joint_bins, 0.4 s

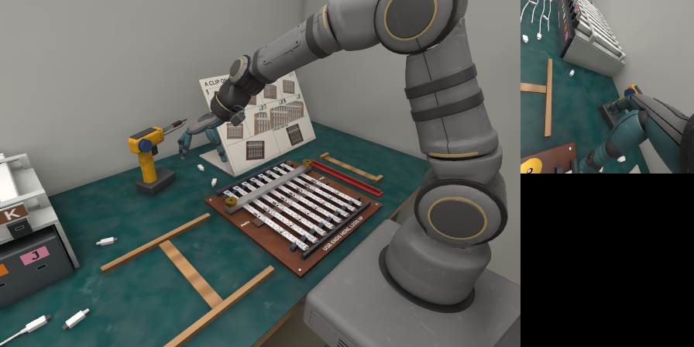R joints -11 20 -5 99 39 34 -60, 539 131 134, 0 0 -100, 76 65 0, 81, tips 13 -10 103, 17 87 105, 3 89 105. Torso joints 478. Base. Camera 22 441 450, 61 -59 -52, -69 -73 2

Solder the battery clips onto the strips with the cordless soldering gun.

123 130 128 131 137 101 145 255 128 128 128 128 127 129 128 127 128 128 128 128 128
